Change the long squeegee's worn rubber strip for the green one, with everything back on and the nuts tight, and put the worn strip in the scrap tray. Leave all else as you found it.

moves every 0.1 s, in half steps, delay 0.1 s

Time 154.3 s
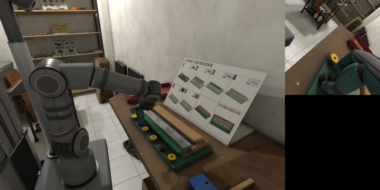C523 R492595397498600502461497592007t513525604i513553605m505537559e435526352

R521450528
R536438547
R547432559i501491497m500500498
R548450561
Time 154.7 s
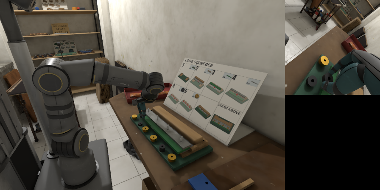C523 R495587401498600502461497592007t513525604i513553605m505537556e436526356

R545476557e526516620
R530500538m500500498e520516585
R515512519
hold
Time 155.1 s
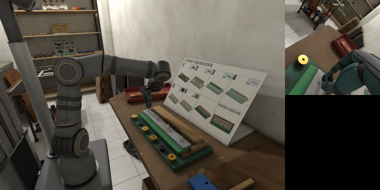C523 R501581410498600502461497592007t512525604i513553605m505537555e440528375

hold
R502502498
hold
hold
hold
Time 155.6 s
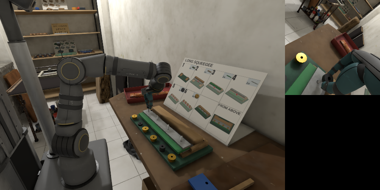C523 R502583411498600502461497592008t512525604i513553605m505537553e440528377

R498502498
R496506497
R496506497
hold
R498504498
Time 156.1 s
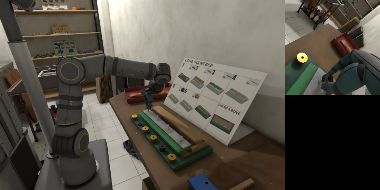C523 R502584411498600502461497592008t512525604i513553605m505537553e440528376

R500504500
R500506500
R500506500
hold
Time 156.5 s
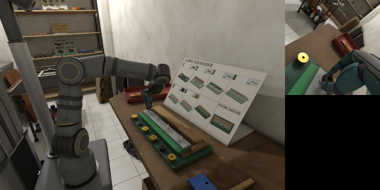C523 R501584411498600502461497592008t512525604i513553605m505537553e439528376

hold
hold
R502510500
R502520500
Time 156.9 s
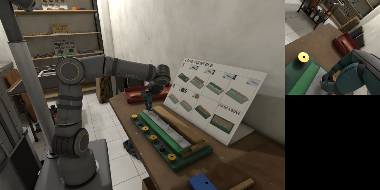C523 R501585411498600502461497592008t512525604i513553605m505537553e439528376

R502524498
R501522496
R501514496
hold
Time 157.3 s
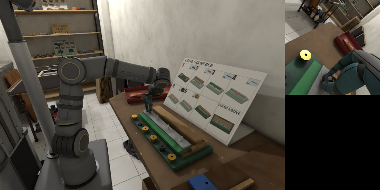C523 R501588411498600502461497592008t512525604i513553605m505537553e440528377

hold
hold
R502502500500502500500t501505499i501496499
R502500500502504502500t500499500i500499500
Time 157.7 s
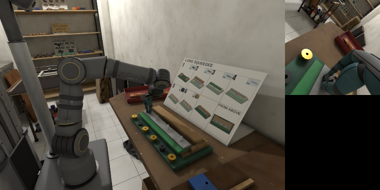C523 R501589411498600502461497592007t512525604i513553605m505537553e440528377

Ri500501500
Rt500498500i500501500
R500502498500502500500t500497500i500502500
R501500496t500496500i500503500
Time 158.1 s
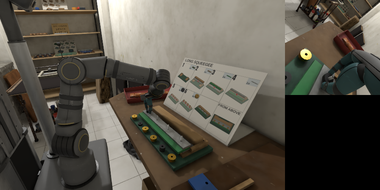C523 R501589411498600503463496593009t512524604i513555605m505537553e440528377

R492490488t500491500i500507500m500500503
R482482475t500490501i500508500m500500505
R459492446500498500500t500494500i500505500m500500507
R442510423500496500500t500499500
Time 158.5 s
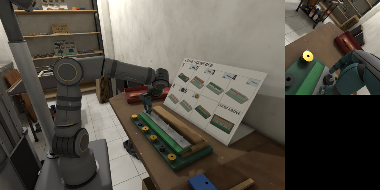C523 R500587409498600503464497593021t512516604i513562605m505537557e439527373

R448534428m500500504
R466546451
R484538477m500500502
hold
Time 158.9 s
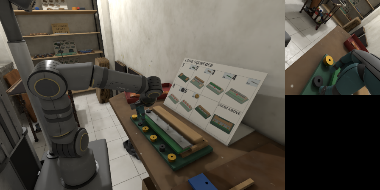C523 R492593398498600503462497592021t512516604i513563605m505537561e436527349

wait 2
R502500500
hold
R502504500t500505500i500495500
R500510498
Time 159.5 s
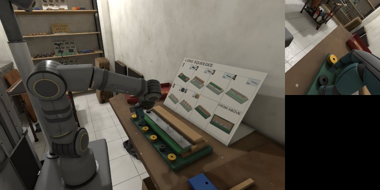C523 R491594398498600502462497592021t512516604i513563605m505537562e435527349

R500516498i500495500
R500518498t500504500i500495500
R502514498t500503500i500495500
Rt500504500i500495500
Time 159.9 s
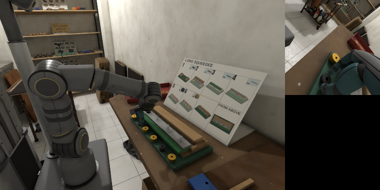C523 R491597397498600502462497592014t513521604i513557605m505537562e436527349

R500502500t500504500i500494500
Ri500494500
Rt500505500i500498500
Rt501504499i501495498
Rt501508498i502491497m500500498
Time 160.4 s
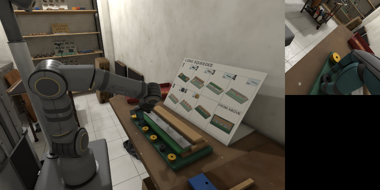C523 R491597397498600503462497592009t513523605i513553606m505537562e436527350

Rt501510497i502489496m500500497
R500498500
R500492502m500500497
R500482502m500500497
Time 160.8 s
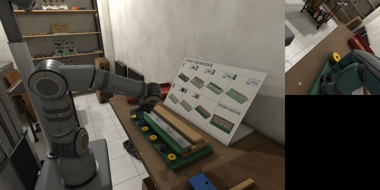C523 R491597397498600502462497592008t513523604i513551605m505537560e436527350

R500470500
R511460498
R528454493m500500497
R547450488
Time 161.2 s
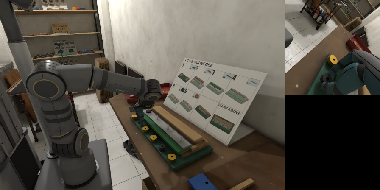C523 R491593398498600502462497592008t513523604i513551605m505537557e435527348

R562446484e521492638
R569444486t501510497m500500498e533506672
R575456487
R577478489
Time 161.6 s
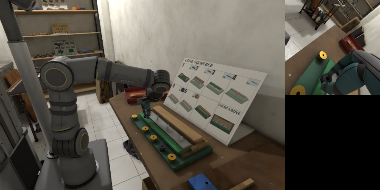C523 R500584395498600502462497593008t513523604i513551605m506537555e438526365

R563500489
R540512491
R517514495
hold
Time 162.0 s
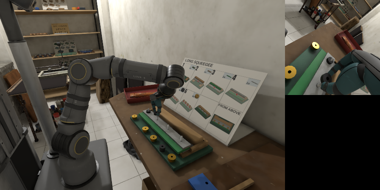C523 R510582394498600502462497592008t513523604i513551605m506537554e448531381

R502504498
hold
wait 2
R502500500
R502502502
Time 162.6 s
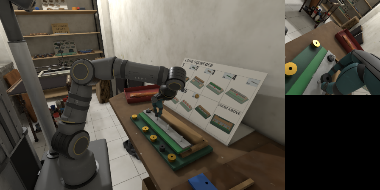C523 R511583394498600502462497592008t513523604i513551605m506537554e448532382

hold
hold
R500502498t502510498i501491498m500501499
R500504498
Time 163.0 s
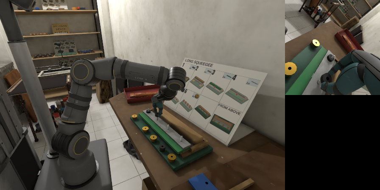C523 R511584394498600502462497592008t513523604i513551605m506537553e448532382

R501506496
hold
R500504498
hold
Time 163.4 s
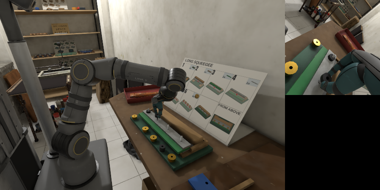C523 R511584394498600502462497592008t514524604i513552606m506538553e449532382

hold
hold
R500510498
R501520496
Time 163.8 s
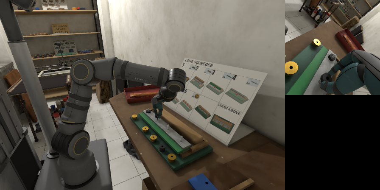C523 R511585394498600502462497592008t514524604i513552606m506538553e449532382

R502526498
R502524498
R502516500i502489496
R500508500
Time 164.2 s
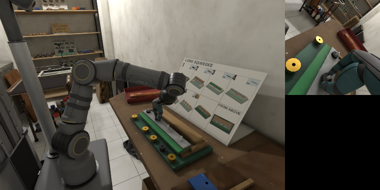C523 R511589393498600503462497592008t514524604i513552606m506538553e449532383

hold
hold
R500502498500502500500t500507498i501492498
R500500498t500502499i500497499
R500500498500504500500t500499500i500501500
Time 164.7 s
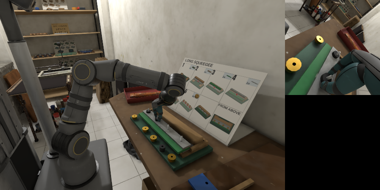C523 R511589394498600502462497592008t514524604i513552605m506538553e449532383

Rt500499500i500501500
Rt500498500i500502500
R500498498t501497500i500502500
R498488489t501494500i500507500m500500501e500500502
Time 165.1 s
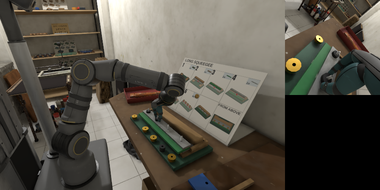C523 R511589393498600502464497593011t513522604i513554606m506538553e449532382

R495476473t500492500i500510499m500500502
R486478441502498500500t499496500i500507500m500498506
R477488409502496500500m500499507
R480500383m500499506
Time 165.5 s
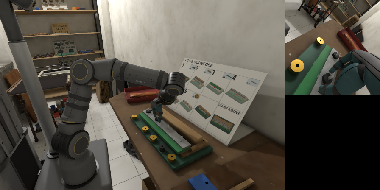C523 R510586390498600503463497593021t513516604i513562605m506537555e448531381

R488508372m500500504
R507514369498498502500m500500503
R521518378e563520475
R525526405e558518470
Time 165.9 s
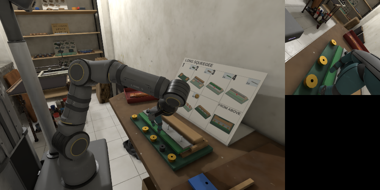C523 R508587370498600503462496592021t513516604i513563606m506536561e451531376

R522532435500500500500e540512468
R512526466e522506481
Re510504492
hold
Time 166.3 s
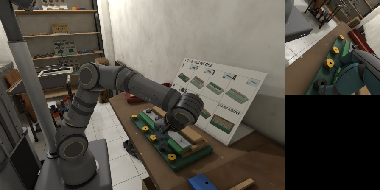C523 R511591357497600503462496592021t513516604i513563606m506536562e459533372

hold
hold
R502508500t500503500i500496500
R504514503t500505500i500494500
R504518503i500494500
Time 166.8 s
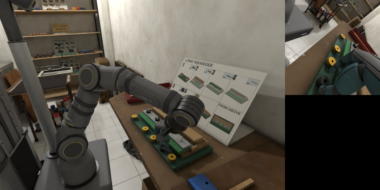C523 R512592356498600503462496592020t513516604i513562606m506536562e459534371

R502516502t500504500i500494500
Rt500504500i500494500
Rt500504500i500494500
Rt500504500i501494500
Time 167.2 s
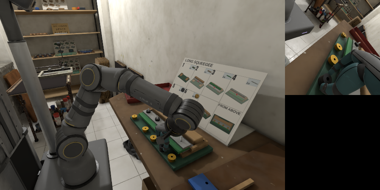C523 R512595357498600503462496592012t513521604i513555606m506536562e460534372

Rt499500500i500497499
Rt500504499i501494498m500500499
Rt500508498i501491497m500500497
Rt501510497i501491497
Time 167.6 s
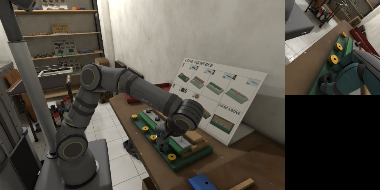C523 R512595357498600503462496592010t513522605i513552606m506536562e460534372

Rt501511497i501490497m500500497
R502490498m500500497
R504478503e492494490
R509462516m500500497e486490487
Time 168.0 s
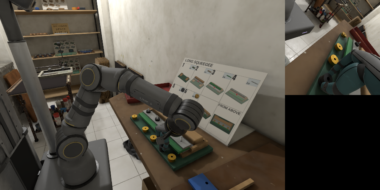C523 R512595357498600503462496592008t513523604i513551605m506537559e460534372

R516452535
R528440562
R537438582m500500498
R538454586
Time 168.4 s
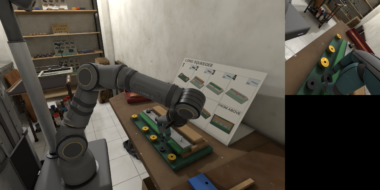C523 R513589360498600503462497592008t513523604i513551605m506537556e458533371

R535478579
R523498555m500501498
R511508528
hold
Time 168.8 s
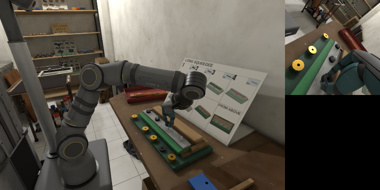C523 R519582374498600503462497592008t513523604i513551605m506537555e460534373

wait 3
R502500500
hold
R502502500
R500504500
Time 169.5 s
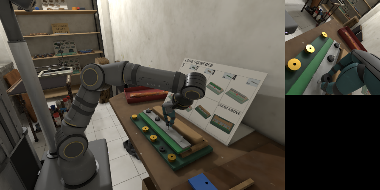C523 R520583376498600503462496592008t513523604i513551605m506538553e460534374

R500506498
R500506498
hold
hold
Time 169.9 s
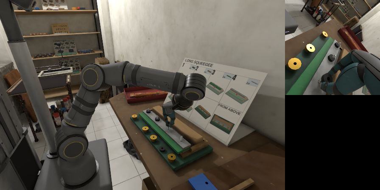C523 R520584376498600503462496592008t513523604i513552605m506538553e460534374

hold
hold
R500510500
R500520502
R500524502
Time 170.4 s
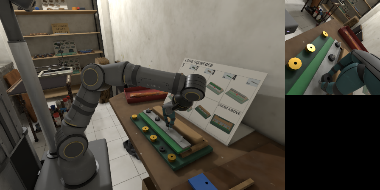C523 R520585376498600503462496592008t513524604i513552605m506538553e460534374

R500522500
hold
R500508498
hold
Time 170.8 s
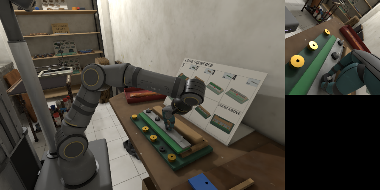C523 R520588376498600503462496592008t513524604i513552605m506538553e460534374

hold
hold
R500500500500502500500t501507499i501492498
R502500500500504500500t500502499i500497499
Rt500499500i500501500
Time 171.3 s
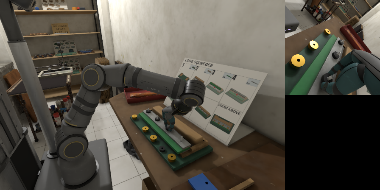C523 R520589376498600503462496593009t513523604i513552606m506538553e460535374

Rt500499500i500501500
R500500498t500498500i500502500
R498498498t500498500i500503500
R493486491t500494500i500508500m500500501
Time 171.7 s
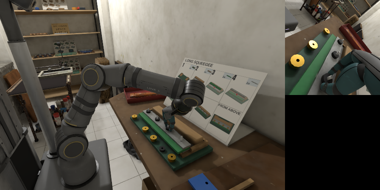C523 R520589376498600503463496593012t513521604i513554606m506538553e460534374

R485476481t500492500i500510500m500500503
R469478456500498500500t500495500i500507500m500500505
R456492429500496500500t500499500m499500505e475486481
R457512407m499500505
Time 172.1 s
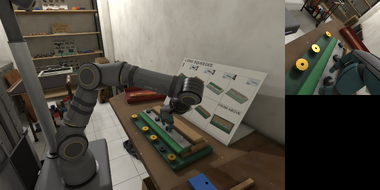C523 R517586372498600503463497593022t513515604i513563606m506538557e458533373

R469530401m500499504
R483544424m500499504
R493546456m500500502
R497534483m500500501
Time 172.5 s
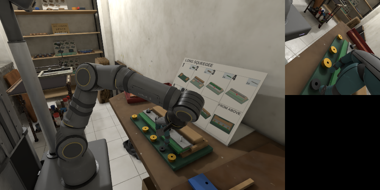C523 R512591357498600504462496592021t513516604i513563606m505537562e457533370

hold
R500506498
hold
hold
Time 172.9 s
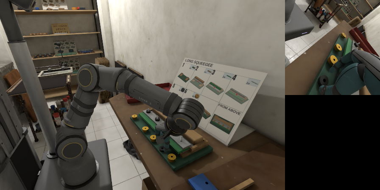C523 R512594356498600503462496592021t513516604i513563606m505537562e459533369

hold
R500508500t500504500i500494499
R500518500
R500522500t500504500i500494500
R502518498t500504500i500496500
Ri500496500
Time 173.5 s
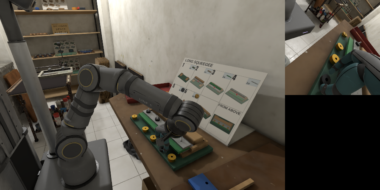C523 R512597356498600503462496592015t513520604i513558605m505537562e459534370

Rt500503500i500495500
R500504500t500504500
Ri500496500
Rt500504500i500499500
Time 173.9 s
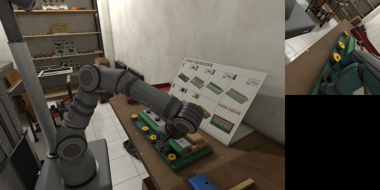C523 R512597356498600503462497592011t513522604i513553605m505537562e460534370

Rt500503499i500496499
Rt501507498i501493498m500500498
Rt501510498i502490497m500500497
R500496502
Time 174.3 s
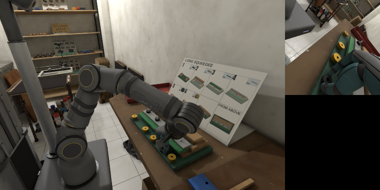C523 R512597356498600503462497592009t513522604i513551605m505537561e460534370

R500488502t501510498m500500497
R502476500t501511497
R506466499500500500500m500500497
R518456501
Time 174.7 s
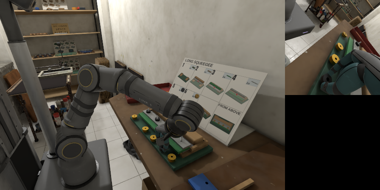C523 R512595356498600503462497592008t513523604i514551605m505537558e459533369

R532448504
R556440506i501491497m500500498
R574440507e554530479
R582456506e560536470
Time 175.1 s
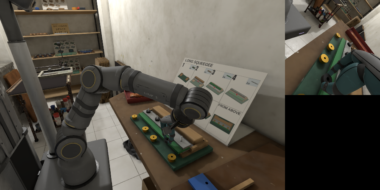C523 R518586357498600502462497592008t513523604i514552605m505537556e462535369

R574478505t501509498m500500498e555536465
R550498503e537528474
R526508503e517514483
hold
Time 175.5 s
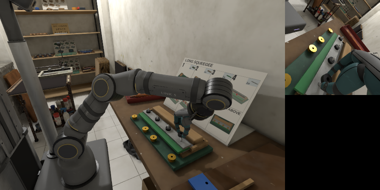C523 R528582358498600502462497592008t513523604i513551605m506537554e471540364

hold
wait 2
R500500502
hold
R499500504
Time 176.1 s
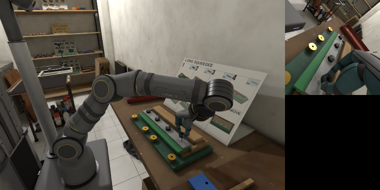C523 R529583358498600503462497592008t513523604i513551605m506537553e471541363

R500500502
R502502500
R502504500
R500506498
